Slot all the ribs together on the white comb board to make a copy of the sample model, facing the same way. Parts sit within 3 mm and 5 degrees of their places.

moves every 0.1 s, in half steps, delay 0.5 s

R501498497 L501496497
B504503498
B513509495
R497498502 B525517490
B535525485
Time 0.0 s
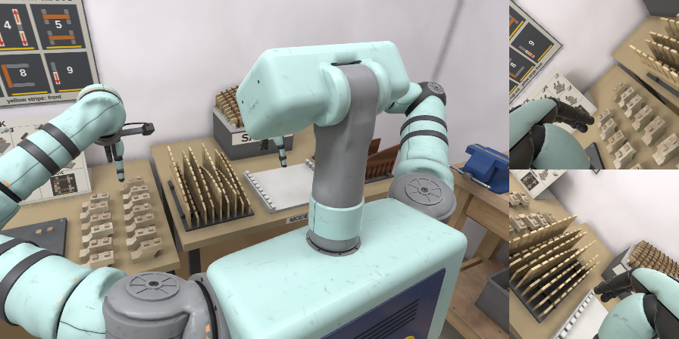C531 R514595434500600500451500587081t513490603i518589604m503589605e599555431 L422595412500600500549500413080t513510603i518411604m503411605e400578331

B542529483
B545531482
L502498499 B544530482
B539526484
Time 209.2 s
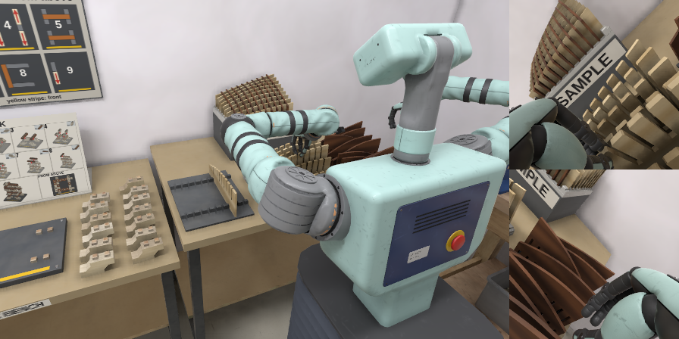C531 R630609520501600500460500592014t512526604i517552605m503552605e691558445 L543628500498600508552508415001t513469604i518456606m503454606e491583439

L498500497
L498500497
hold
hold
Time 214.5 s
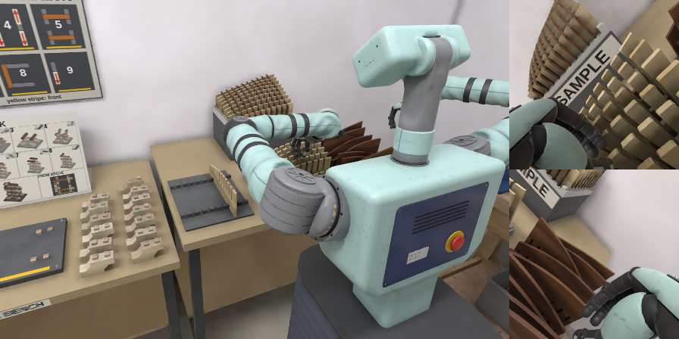C531 R630609520501600500460500592014t512526604i517552605m503552605e691559445 L543630500494600507551509414010t512472604i518449606m503449606e492584440

L459496484499526498500
L455500482497530499500
L452502481498532501500
L452502481498534501500
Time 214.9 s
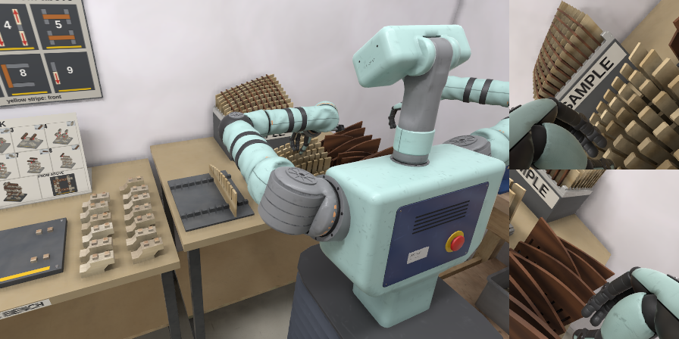C531 R630609520501600500460500592014t512526604i517552605m503552605e691559445 L541624499494600507546509412012t512473604i518448606m503448606e489582438

L451504479497534499500
L451506479499534498500
L451506479500534500500
L453506478498534501500
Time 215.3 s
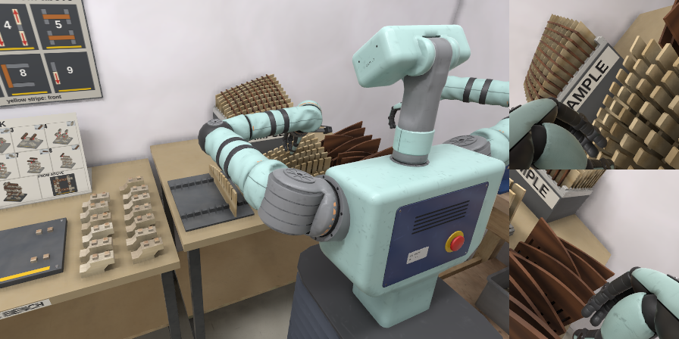C531 R630609520501600500460500592014t512526604i517552605m503552605e691559445 L533624496496600507527508404012t512473604i518448606m503448606e476585432

L451506479497534499500
L452506481497534499500
L452504481500532500500
L452502481500532500500
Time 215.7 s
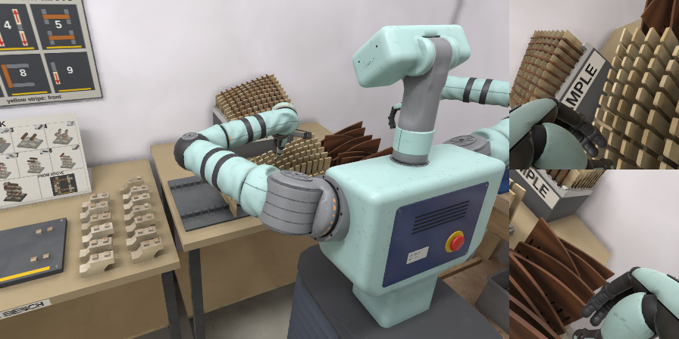C531 R630609520501600500460500592014t512526604i517552605m503552605e691559445 L522625493498600507501507400012t512473604i518448606m503448606e463590421

L452502481497534499500
L452504481497534499500
L452506481500534500500
L452506481498534501500
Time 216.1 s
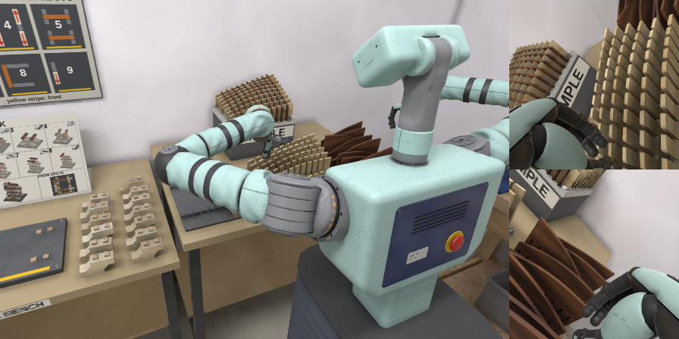C531 R630609520501600500460500592014t512526604i517552605m503552605e691559445 L512627488500600506475506403012t512473604i518448606m503448606e455592410

L451504479498534501500
L453504478498534501500
L454504480498534501500
L458504483500532500500
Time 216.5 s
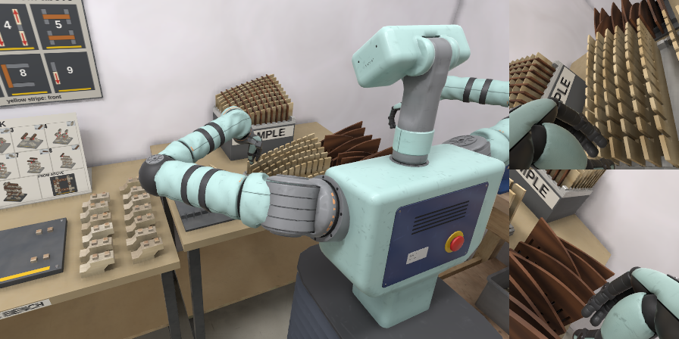C531 R630609520501600500460500592014t512526604i517552605m503552605e691559445 L502628485502600505452505413012t512473604i518448606m503448606e450593400

L463504484500528500500
L467502487498524501500
L472502488498520501500
L479504491500516500500
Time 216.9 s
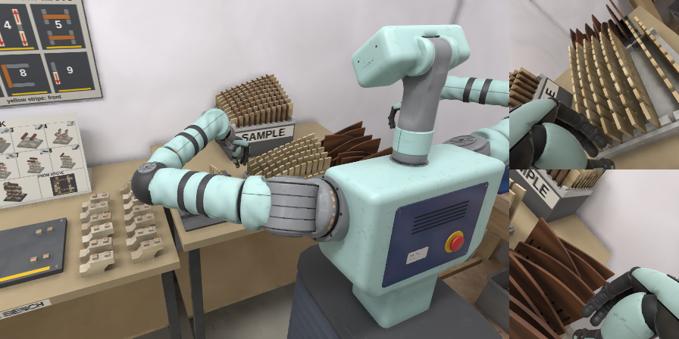C531 R630609520501600500460500592014t512526604i517552605m503552605e691559445 L491630481503600504431505428012t512473604i518448606m503448606e448595395

L483504494500514500500
L487502494498510501500
L493500495
hold
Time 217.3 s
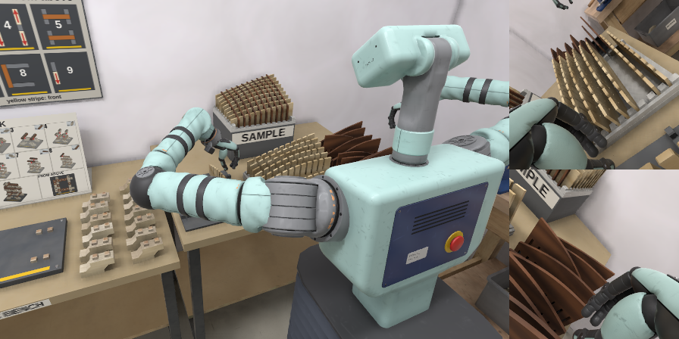C531 R630609520501600500460500592014t512526604i517552605m503552605e691559445 L483631477504600503416505445012t512473604i518448606m503448606e448596394

hold
hold
hold
hold
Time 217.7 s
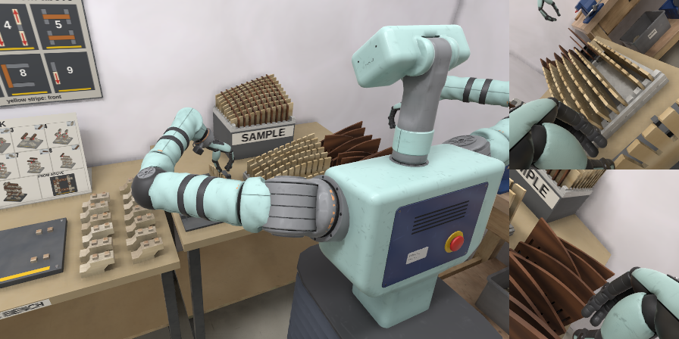C531 R630609520501600500460500592014t512526604i517552605m503552605e691559445 L479633476504600502411505455012t512473604i518448606m503448606e448597395

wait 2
L501500497500502500500
L501504497
L501508497
L501510497
L501508497
L501508497
L501508497
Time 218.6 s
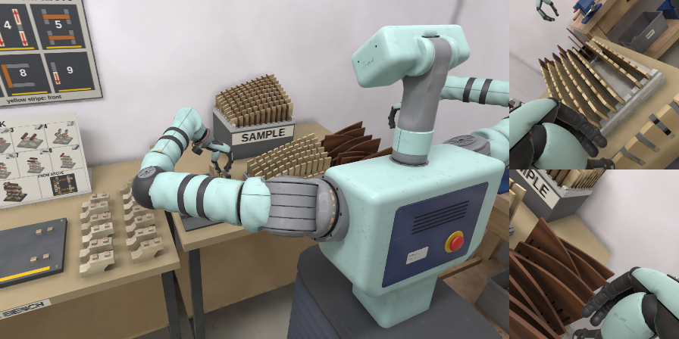C531 R630609520501600500460500592014t512526604i517552605m503552605e691559445 L478633476504600502411504455012t512473604i518448606m503448606e448597395

L502508499
L502508499
L501508497
L500508496
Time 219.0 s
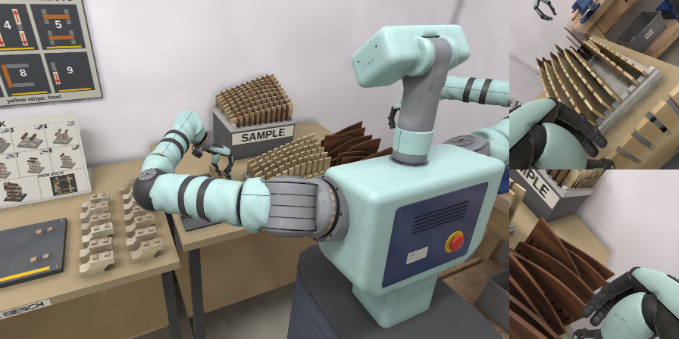C531 R630609520501600500460500592014t512526604i517552605m503552605e691559445 L478635476504600501411504455012t512473604i518448606m503448606e448599395

L499506498
L499502498
hold
hold
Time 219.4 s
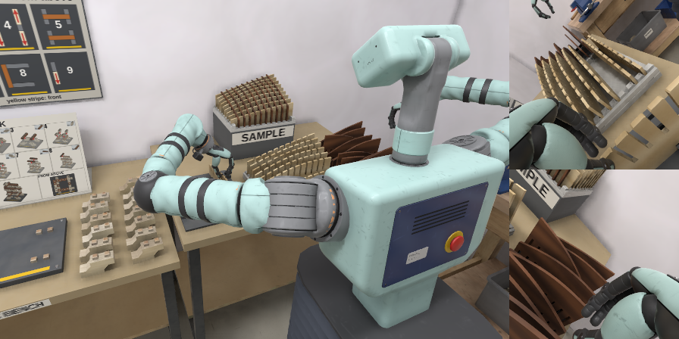C531 R630609520501600500460500592014t512526604i517552605m503552605e691559445 L479638476504600501411504455012t512473604i518448606m503448606e449600395

Lt500498500i500503500m500503500
Lt500495500i500506500m500506500
hold
Lt500495500i500507499m500506499
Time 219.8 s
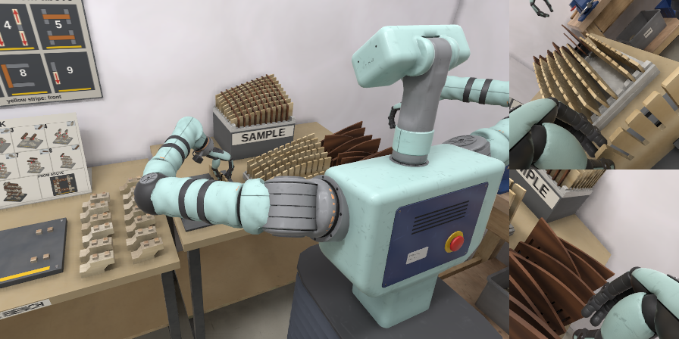C531 R630609520501600500460500592014t512526604i517552605m503552605e691559445 L478640476504600502411504455012t512473604i518448606m503448606e449601395

Li500506499m500506499
Lt501496499i500503499m500502499
Lt501491497i499505498m501502499
Li499504498
Lt501490497i499506498m501504499
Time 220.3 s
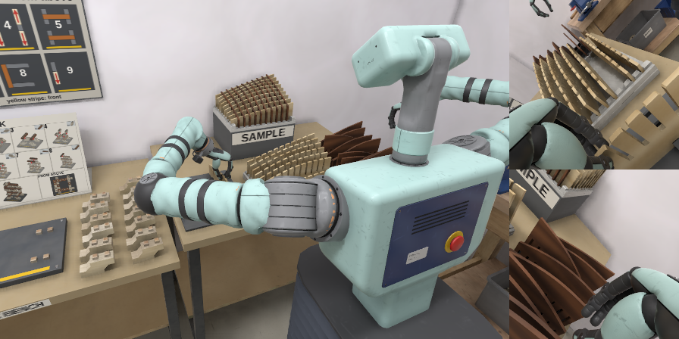C531 R630609520501600500460500592014t512526604i517552605m503552605e691559445 L478640476504600502411504455004t512470605i518453606m503453606e449601395

Lm500504498
Li500507498
hold
hold
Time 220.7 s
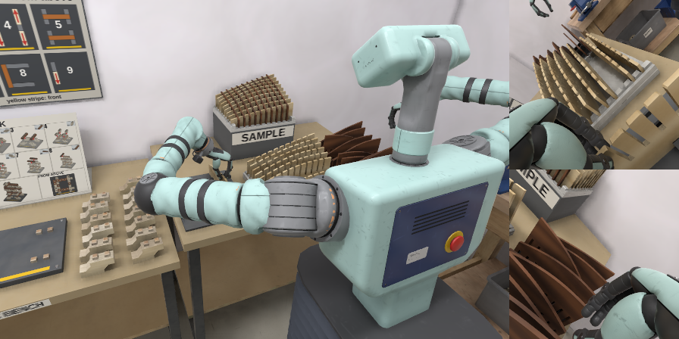C531 R630609520501600500460500592014t512526604i517552605m503552605e691559445 L478640476504600502411504455002t512469605i518455606m503454606e449601395

L501494497
L501490497
L499482498
L499476498
L501472497
L502466499
L504460500500496500500
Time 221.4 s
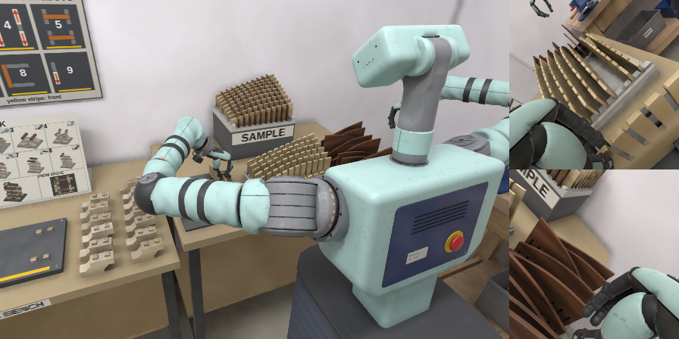C531 R630609520501600500460500592014t512526604i517552605m503552605e691559445 L479639476504600501411504455001t513469605i518455606m503455606e449601395

L508460498500494500500
L512466498499492498500
L513470499501492497500
L512478500502492499500
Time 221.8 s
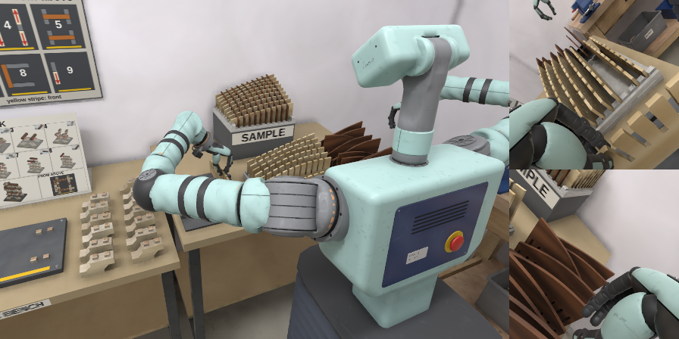C531 R630609520501600500460500592014t512526604i517552605m503552605e691559445 L478635476504600502411504455001t513469605i518455606m503455606e448599395

L510484501500494500500
L504490500
hold
hold
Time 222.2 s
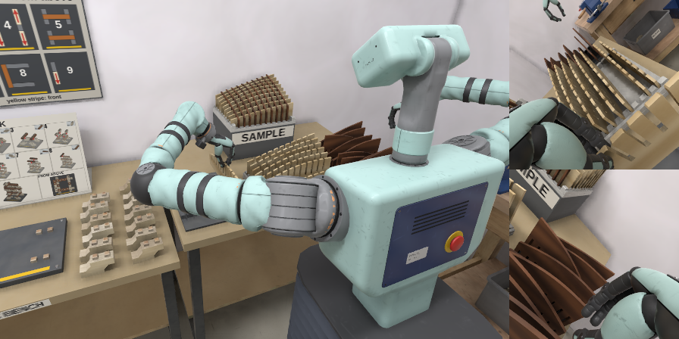C531 R630609520501600500460500592014t512526604i517552605m503552605e691559445 L481627476504600501413504451001t513469605i518455606m503455606e448595395

L502496496500498500500
L505494497500496500500
L511492498502494499500
L513490499502492499500
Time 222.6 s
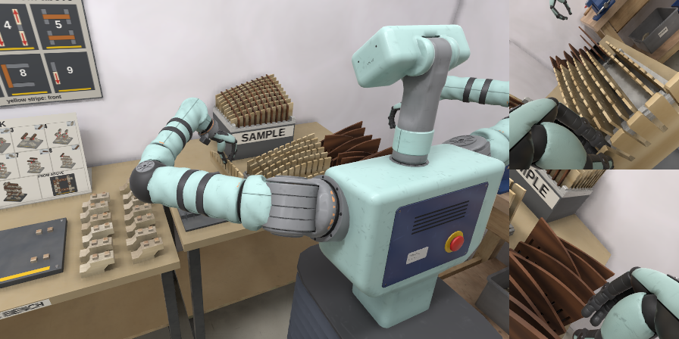C531 R630609520501600500460500592014t512526604i517552605m503552605e691559445 L482625477504600502415504448001t513469605i518455606m503455606e448593395

L514488501500490500500
L518488503500488500500
L523488503500486500500
L526486501499484498500
